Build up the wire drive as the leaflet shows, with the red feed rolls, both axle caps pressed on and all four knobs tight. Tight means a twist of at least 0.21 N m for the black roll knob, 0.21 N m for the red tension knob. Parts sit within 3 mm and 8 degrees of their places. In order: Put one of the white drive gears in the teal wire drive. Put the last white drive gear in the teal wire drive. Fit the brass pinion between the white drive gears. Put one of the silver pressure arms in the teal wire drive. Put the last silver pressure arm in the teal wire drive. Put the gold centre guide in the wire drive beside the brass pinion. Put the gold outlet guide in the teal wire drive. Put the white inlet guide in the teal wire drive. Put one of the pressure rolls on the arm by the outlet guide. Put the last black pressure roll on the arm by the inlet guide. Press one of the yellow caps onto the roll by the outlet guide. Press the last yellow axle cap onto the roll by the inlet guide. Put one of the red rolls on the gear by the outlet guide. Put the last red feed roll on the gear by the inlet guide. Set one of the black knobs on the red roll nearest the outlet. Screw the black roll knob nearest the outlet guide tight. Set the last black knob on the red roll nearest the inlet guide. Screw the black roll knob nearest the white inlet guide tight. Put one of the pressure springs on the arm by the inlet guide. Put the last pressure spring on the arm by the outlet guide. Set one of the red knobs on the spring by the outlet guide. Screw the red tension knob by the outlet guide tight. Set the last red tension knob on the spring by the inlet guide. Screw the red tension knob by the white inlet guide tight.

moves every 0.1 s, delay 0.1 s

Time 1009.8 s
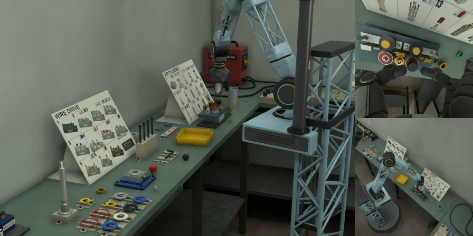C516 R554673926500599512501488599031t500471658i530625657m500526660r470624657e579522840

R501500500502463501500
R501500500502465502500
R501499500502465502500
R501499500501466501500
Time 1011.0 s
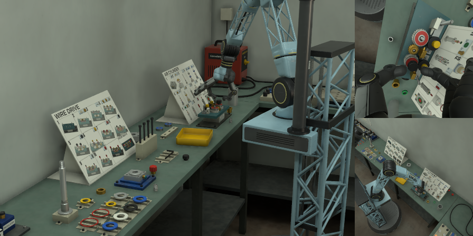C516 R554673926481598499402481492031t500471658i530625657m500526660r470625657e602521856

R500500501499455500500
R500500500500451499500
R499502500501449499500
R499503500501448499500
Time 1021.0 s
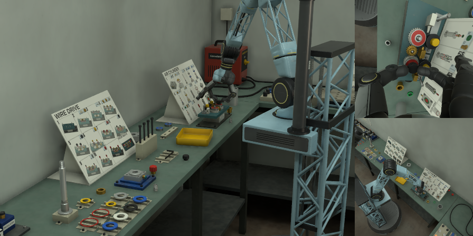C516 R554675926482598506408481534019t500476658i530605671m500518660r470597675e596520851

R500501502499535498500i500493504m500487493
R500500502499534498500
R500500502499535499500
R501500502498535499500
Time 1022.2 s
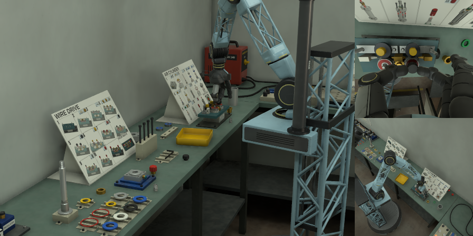C516 R554675926504600509546490588019t500475659i530598675m500517660r470595676e568526838

R501500500499547501500
R500500500499548500500e468519492
R500500500500549500500
R500500500500549500500
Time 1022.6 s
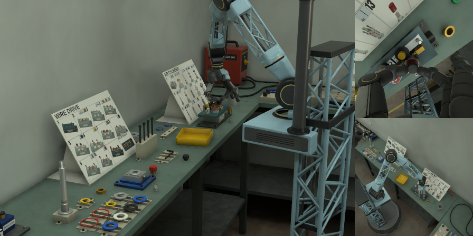C516 R555675926508600503594492534019t500475659i530598675m500517660r470595676e555533834

R500500500500549499500
R500500500499549498500
R500500500499548498500t500509495i500499500m500490495e469526498
R500500500499543498500t500503498m500496498
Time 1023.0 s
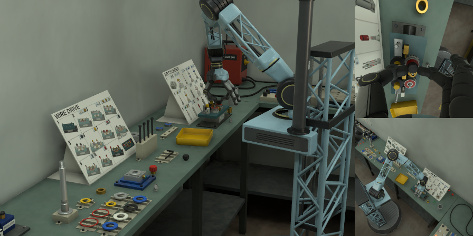C516 R555675926509600496591490461019t500475659i530598675m500517660r470595676e543542832

R500501500499535498500t500499500i500501500m500500499
R500499501500510500500i500501500m500500499
R500498501501483501500t500498500m500501499
R501496500501464501500t500498500
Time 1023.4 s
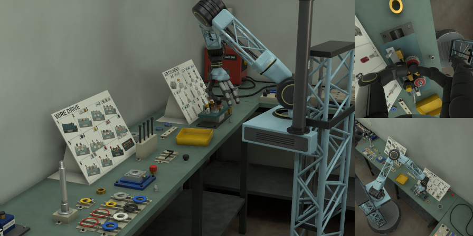C516 R555675926508599494578490438021t500475658i530598675m500519660r470595676e537547832

R500496500500454501500t500497500m500502500
R500497500500451501500t500495500i500511494m500507500r500512493
R501498500501451501500t500497500i500518488r500517491
R500499500501451501500t500499500i500519488m500505500r500520488e529479503
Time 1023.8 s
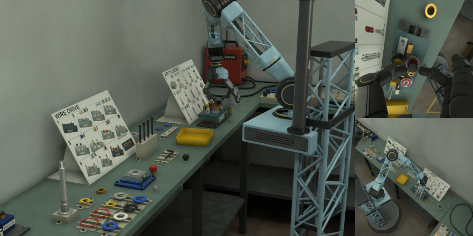C516 R555674926509600501599491506029t500471658i530607671m500524660r470604672e549537832

R500500500500451500500i500515488r500516489
R500500500500451500500i500510492r500512490
R500499500501452500500i500507494r500509493
R500499500501453499500r500506495
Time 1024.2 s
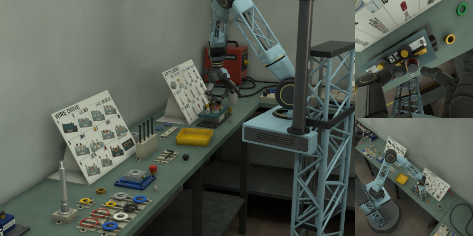C516 R555673926506600507568491572031t500471658i530622659m500526660r470621660e562529835

R500500499501454499500
R500500499502455499500
R501499500502457500500r500503497
R500500499502459500500
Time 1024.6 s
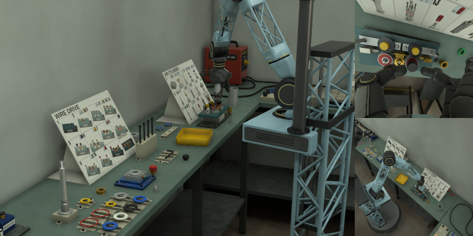C516 R554674926502599511514488598031t500471658i530624657m500526660r470621660e571524837

R500500500502460501500
R501499500502462501500
R501499500502465501500
R500500500502466502500
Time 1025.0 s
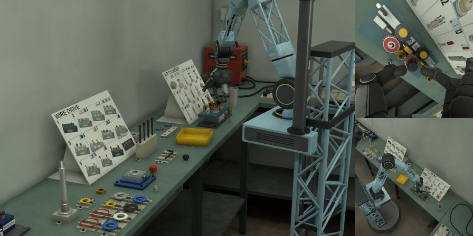C516 R554673926493599513450485585031t500471658i530624657m500526660r470622659e586520843

R501500500501465502500e520498511
R502500500501465502500
R500500500501466502500
R501500500500465501500
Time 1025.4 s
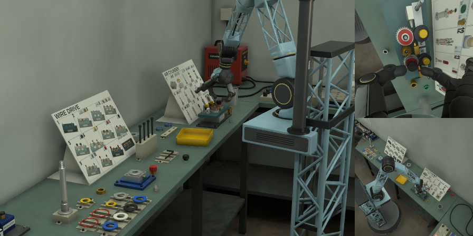C516 R554673926485598510417482553031t500471658i530624657m500526660r470623659e592519846

R501500500500464501500
R500500501500463502500
R500500501499461501500
R500500501499459500500
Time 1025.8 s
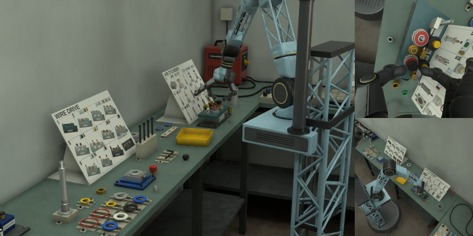C516 R554673926480598501402480500031t500471658i530624657m500526660r470623659e599520853

R499500501499456501500
R500500500500453500500
R501501500500450499500
R499502500501448499500
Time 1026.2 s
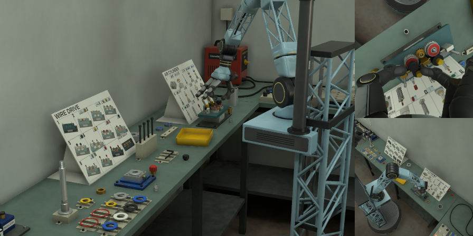C516 R554673926485598488425481437031t500471658i530624657m500526660r470623659e602523861

R499504500501449499500t500503499m500498500r500502498
R499505499501456499500t500505499m500495500e495506510
R499504499502467499500t500505500
R500502499501483499500t500504500m500495500
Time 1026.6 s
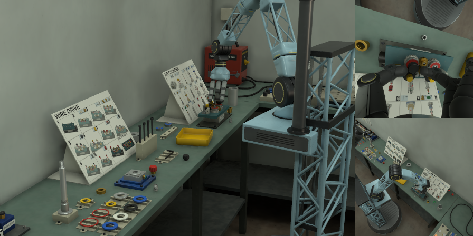C516 R554675926497598483485483403026t500474658i530624657m500523660r470622660e602526867

Rt500503500m500495500
Rt500498500m500495500
Rm500499501
Rt500502498i500498502m500496498r500502498
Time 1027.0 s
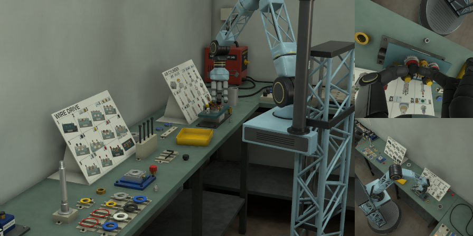C516 R554675925499599483494483402020t500475658i530624657m500518660r470622660e601527868

Ri500495505r500499500
R500500500500502500500t500504499i500493506m500495498r500499501
R500500500500514500500t500504499
R499500500499528501500t500505499i500498502m500494498r500501499
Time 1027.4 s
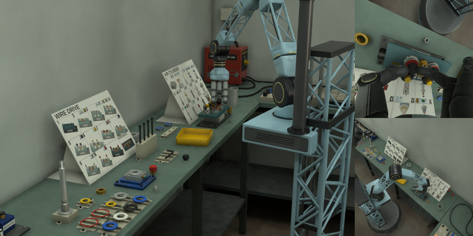C516 R554675925498599483485483403019t500476658i530618663m500518660r470619662e601527867

R499501500498541501500i500497502m500493497
R500501500498550501500t500505498m500492496r500499501
R500501500499552501500t500505498m500491496r500497502
R499501500499552501500t500506498i500496502m500490495
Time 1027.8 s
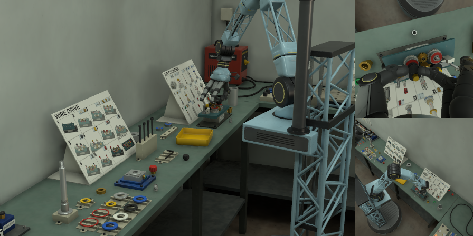C516 R554675926486598488426481436019t500476658i530615665m500519660r470618663e602524863

R499501500499549501500i500496503m500489494
R499501501500546500500t500507497i500496503r500496503
R499501501500543500500i500496503m500488493r500494504
R499501501500540500500
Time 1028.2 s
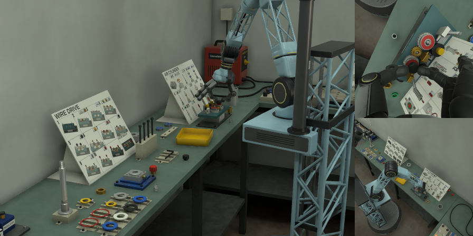C516 R554675926480598500402480501019t500476657i530611668m500518660r470613666e599521855

R499501501500538499500t500508497i500497502m500486493r500496503
R499500502500536499500t500509496i500497502m500485492r500496503
R500500502499535499500e479500485
R500500502499535498500i500497501m500484491r500498501
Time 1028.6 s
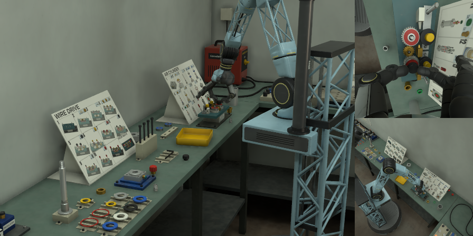C516 R554675926484598509417482553019t500476658i530607670m500518660r470608670e592520848

R500500502499536498500
R500500502499536499500t500511495i500497502m500483490r500499500
R501500502498535499500t500512494i500497502r500497501
R501500502498536499500m500482489r500496502
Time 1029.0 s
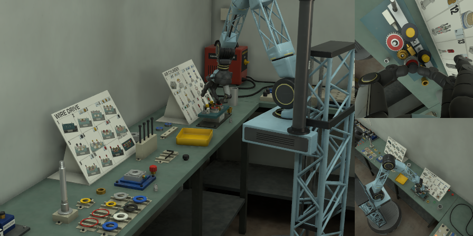C516 R554675926492599513452485586019t500476658i530605671m500518660r470606670e585521844

R501500502498538499500i500496502r500495503
R501500502498540499500t500513493m500481489r500495503
R501500501498542500500i500497502m500480488
R501500501498543500500t500515492i500497501r500496502
